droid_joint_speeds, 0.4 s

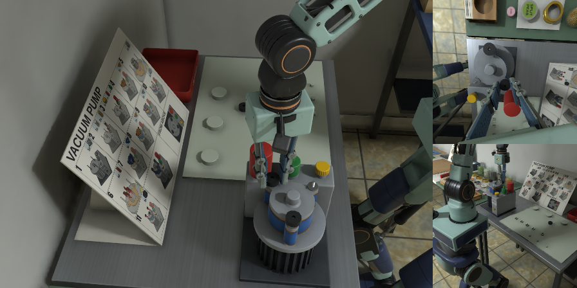R joints -5 18 10 106 -4 56 -81, 468 104 210, 0 0 -100, 99 13 0, 27. Torso joints 350. Base. Camera 602 641 873, -4 -68 -73, -100 9 -2

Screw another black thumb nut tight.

[-0.09, -0.01, -0.10, 0.01, 0.01, -0.01, 0.57, 1.00, 0.000, 0.000, 0.000, 0.000]
